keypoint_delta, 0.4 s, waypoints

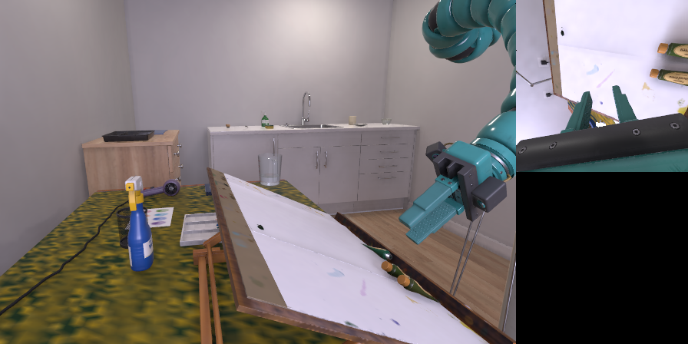R 218 169 400, -76 63 -16, 51 74 44, 34. Camera 388, 0 22 98, 100 1 0

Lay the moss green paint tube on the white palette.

R537549527492478492463463527
